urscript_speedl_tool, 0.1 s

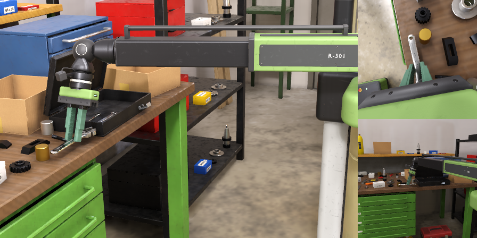R -325 566 1540, -16 94 -31, -91 -2 40, 21. Camera 606, -1 32 95, 100 3 0

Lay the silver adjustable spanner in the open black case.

speedl(in_tool([0.040, 0.002, -0.099, 0.00, 0.06, 0.00]), a=5)
rq_move(255)
